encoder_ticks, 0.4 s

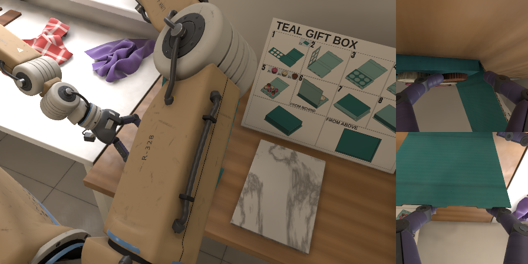R joints 120 -8 -117 60 -66 22 62, 540 -49 190, 34 6 -94, -17 99 0, 73, tips 0 -45 146, 0 44 147. L joints 85 26 -117 111 -11 -30 1, 418 -3 30, 41 -65 -64, 86 52 3, 57, tips 0 39 139, 0 -35 139. Torso joints 444. Base. Camera 17 -355 710, 58 30 -76, 53 -85 6
3418,1957,718,2729,1298,2297,2752,73,0,-45,146,0,44,147,3020,2340,722,3315,1924,1707,2062,57,0,39,139,0,-35,139,444,0,0,2048

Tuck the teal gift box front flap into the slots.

3417,1957,718,2727,1298,2298,2752,73,0,-45,146,0,44,147,3015,2336,720,3307,1926,1707,2058,65,0,39,140,0,-43,140,443,0,0,2048
